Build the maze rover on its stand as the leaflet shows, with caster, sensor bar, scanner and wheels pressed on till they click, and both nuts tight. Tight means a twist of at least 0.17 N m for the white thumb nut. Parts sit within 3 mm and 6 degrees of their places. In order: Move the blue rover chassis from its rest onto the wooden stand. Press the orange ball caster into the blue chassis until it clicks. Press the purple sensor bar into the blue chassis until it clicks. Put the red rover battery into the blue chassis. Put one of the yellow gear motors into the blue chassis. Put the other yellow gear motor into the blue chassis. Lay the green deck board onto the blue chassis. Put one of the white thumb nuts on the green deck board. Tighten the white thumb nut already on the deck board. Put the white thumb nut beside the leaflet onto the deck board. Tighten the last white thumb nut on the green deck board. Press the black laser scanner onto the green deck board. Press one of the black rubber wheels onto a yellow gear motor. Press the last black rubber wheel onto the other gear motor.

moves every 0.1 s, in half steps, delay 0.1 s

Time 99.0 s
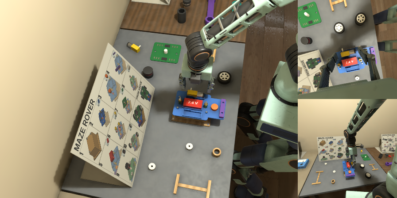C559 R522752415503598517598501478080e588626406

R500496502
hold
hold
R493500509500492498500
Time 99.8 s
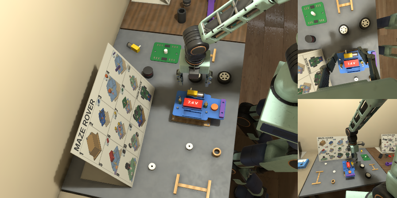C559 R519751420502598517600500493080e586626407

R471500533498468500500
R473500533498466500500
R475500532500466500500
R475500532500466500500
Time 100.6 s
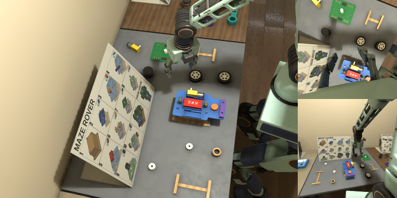C559 R507751434494599514590499543080e579628411

R475498534500468500500
R475498532498468500500
R474500530498466500500
R476502530500466500500
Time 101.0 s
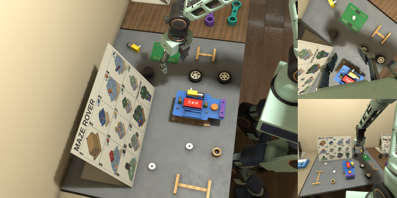C559 R501751441491599511577500564080e576630415

R478504530500468500500
R478506530500466500500
R478506528500466500500
R478506528500468500500
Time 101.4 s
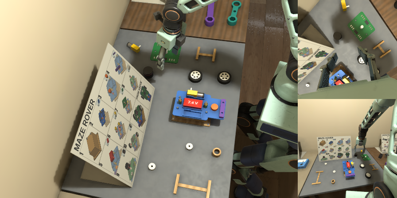C559 R496752448489599508557500582080e572632420

R478506530500468500500
R478508530500466498500
R478508528500468498500
R478508528500468500500
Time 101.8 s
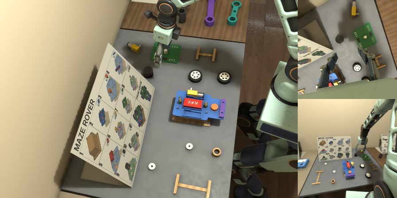C559 R491753454489599504535500594080e567635426

R480508529502466500500
R480506529502466500500
R480506527500468500500
R480506527500468500500
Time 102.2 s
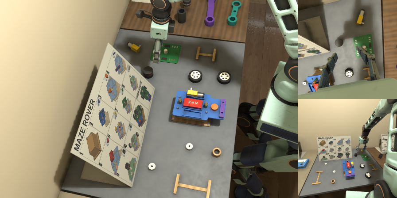C559 R487755460489599502509499600080e564639433

R480506527500468500505
R478504528500466498500
R478506530500466498500
R476506528500468500496e487526536
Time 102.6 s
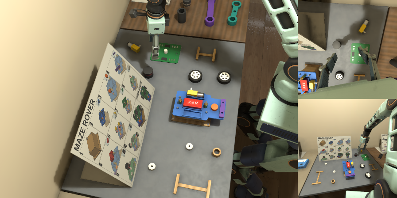C559 R482756466490600499484499599085e560644440

R478506526500468500500
R480508527500466500500
R480508529500466500500
R480506529502468500500
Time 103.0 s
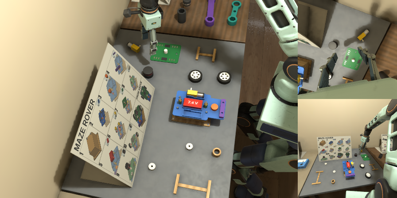C559 R477757473491600496459500591081e557651447

R480506527500472500500
R474514528500474500500
R466522531500476500500
R461530534500478500500
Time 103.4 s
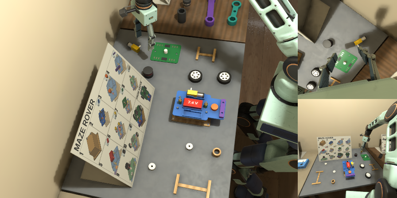C559 R473759478493600494442500581081e553656451

R461532538502480500500
R463530536502480502500
R466526531500482502500
R474518526500488500500
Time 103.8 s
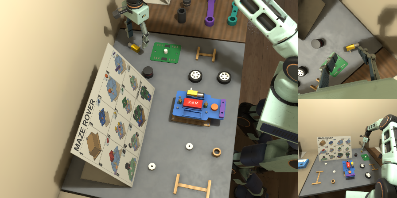C559 R464766487494600493428500569081e544674458

R482512517500492502500
R491506507502496502500
hold
hold
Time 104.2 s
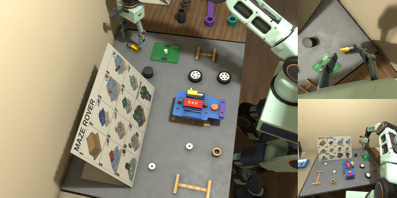C559 R461769490494600493424500565081e542678458

R500500500
R500502500
R498512498
R498522498
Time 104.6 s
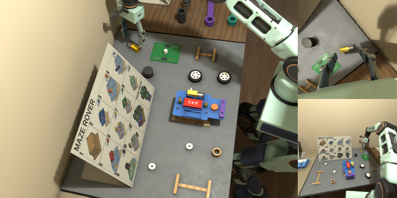C559 R461769490494600494424500565081e541678458

R498526498
R498526498
R498524498
R498520498
